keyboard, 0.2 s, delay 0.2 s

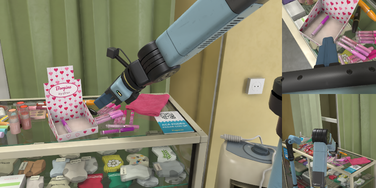R -111 244 624, -70 62 34, 28 -19 94, 0. Camera 1324, 1 33 95, 100 -3 0

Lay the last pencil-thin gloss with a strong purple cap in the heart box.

> d15 w4 k2 q5 l1 z25
